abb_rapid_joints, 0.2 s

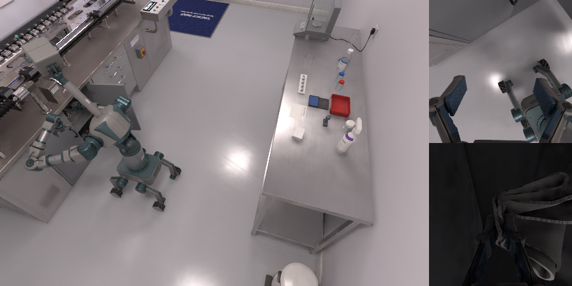R joints 55 24 -20 83 38 -15 83, 805 -235 607, 96 29 -7, -6 -2 -100, 10. L joints 109 35 -61 129 -97 105 -123, 481 85 746, 25 -15 -96, -52 -85 0, 94. Torso joints 45. Base. Camera -957 840 2213, 18 -56 -81, -95 -30 0
T_ROB_R: MoveAbsJ [54.7,24.3,-19.8,82.9,37.6,-14.5,82.8], vmax, fine, tool0;
T_ROB_R: g_MoveTo 10.5;
T_ROB_L: MoveAbsJ [108.9,35.2,-60.9,129.5,-96.5,104.9,-122.5], vmax, fine, tool0;
T_ROB_L: g_MoveTo 93.7;
Set_torso [45.1];
Set_base [0.0,0.0,0.0];

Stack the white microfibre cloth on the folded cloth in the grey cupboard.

T_ROB_R: MoveAbsJ [64.8,23.2,-27.7,69.4,43.0,-9.2,80.8], vmax, fine, tool0;
T_ROB_R: g_MoveTo 6.9;
T_ROB_L: MoveAbsJ [108.8,35.3,-60.9,129.5,-96.5,104.8,-122.6], vmax, fine, tool0;
